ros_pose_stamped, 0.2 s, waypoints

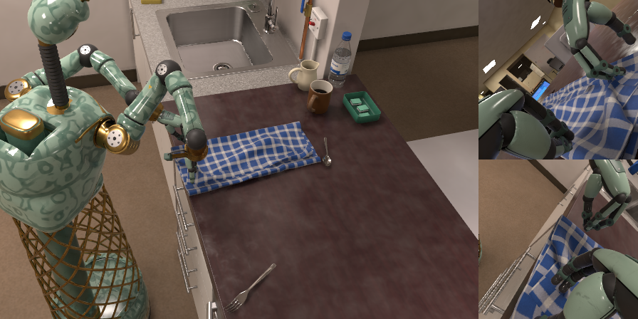R 151 -371 44, -20 -13 -97, 81 54 -24, 40, tips 12 13 104, 18 66 105, 3 66 105. L 260 -278 50, 12 -39 -91, -25 88 -41, 0, tips 11 -35 103, 18 -42 105, 3 -42 105. Camera -709 -927 1173, 63 30 -72, 48 -88 5
right_pose: {position: {x: 0.1513, y: -0.3713, z: 0.0436}, orientation: {x: -0.470, y: -0.874, z: 0.106, w: 0.058}}
right_gripper: {position: 0.0402}
right_thumb: {thumb_x: 0.0124, thumb_y: 0.0128, thumb_z: 0.1044}
right_index: {index_x: 0.0178, index_y: 0.0655, index_z: 0.1050}
right_middle: {middle_x: 0.0032, middle_y: 0.0655, middle_z: 0.1049}
left_pose: {position: {x: 0.2600, y: -0.2781, z: 0.0496}, orientation: {x: -0.137, y: 0.968, z: -0.207, w: 0.032}}
left_gripper: {position: 0.0000}
left_thumb: {thumb_x: 0.0113, thumb_y: -0.0353, thumb_z: 0.1034}
left_index: {index_x: 0.0183, index_y: -0.0416, index_z: 0.1054}
left_middle: {middle_x: 0.0032, middle_y: -0.0416, middle_z: 0.1052}

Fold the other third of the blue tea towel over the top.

right_pose: {position: {x: 0.1517, y: -0.3705, z: 0.0441}, orientation: {x: -0.468, y: -0.876, z: 0.102, w: 0.057}}
right_gripper: {position: 0.0398}
right_thumb: {thumb_x: 0.0125, thumb_y: 0.0126, thumb_z: 0.1044}
right_index: {index_x: 0.0177, index_y: 0.0656, index_z: 0.1049}
right_middle: {middle_x: 0.0032, middle_y: 0.0656, middle_z: 0.1049}
left_pose: {position: {x: 0.2537, y: -0.2872, z: 0.0246}, orientation: {x: -0.134, y: 0.968, z: -0.211, w: 0.032}}
left_thumb: {thumb_x: 0.0119, thumb_y: -0.0375, thumb_z: 0.1027}
left_index: {index_x: 0.0181, index_y: -0.0404, index_z: 0.1048}
left_middle: {middle_x: 0.0036, middle_y: -0.0414, middle_z: 0.1046}
